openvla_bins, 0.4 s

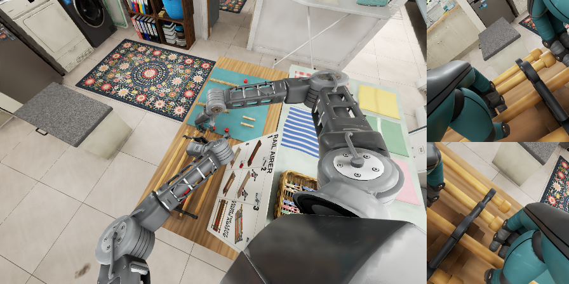R -29 -58 729, 30 49 81, -90 -14 42, 24, tips 15 28 124, 24 68 125, 7 66 125, -10 42 57. L -78 55 684, -8 39 92, 92 38 -8, 9, tips 16 -34 124, 24 -58 125, 6 -57 125, -10 -42 57. Base. Camera 1588, 0 -42 -91

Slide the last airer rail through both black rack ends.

126 124 121 128 128 128 77 128 128 128 128 126 128 128 127 128 128 127 132 128 128 128 128 128 128 0 128 128 128 128 128 128 128 128 128 128 127 127 128 128 128
